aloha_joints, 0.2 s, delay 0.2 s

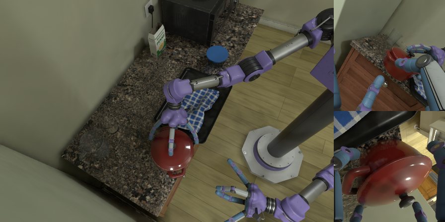R joints 61 11 43 68 -105 -24, 855 -266 1014, 34 44 -83, 51 66 55, 177, tips 0 -95 179, 114 0 177, 0 102 179, -115 0 176. L joints 28 -1 77 83 -62 126, 814 49 1044, 66 -74 -13, 0 -17 98, 42, tips 0 31 179, 146 0 157, 0 -30 179, -146 0 158. Camera 1019 75 2029, -19 -43 -88, -86 51 -6
[0.496, -0.022, 1.343, 1.456, -1.079, 2.193, 0.21, 0.000, 0.031, 0.179, 0.146, 0.000, 0.157, 0.000, -0.030, 0.179, -0.146, 0.000, 0.158, 1.062, 0.185, 0.759, 1.178, -1.838, -0.418, 0.91, 0.000, -0.095, 0.179, 0.114, 0.000, 0.177, 0.000, 0.102, 0.179, -0.115, 0.000, 0.176]

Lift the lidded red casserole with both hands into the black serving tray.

[0.496, -0.022, 1.342, 1.456, -1.079, 2.193, 0.21, 0.000, 0.031, 0.179, 0.146, 0.000, 0.157, 0.000, -0.030, 0.179, -0.146, 0.000, 0.157, 0.918, 0.137, 1.039, 1.026, -1.836, -0.069, 0.91, 0.000, -0.095, 0.179, 0.113, 0.000, 0.177, 0.000, 0.102, 0.179, -0.115, 0.000, 0.176]
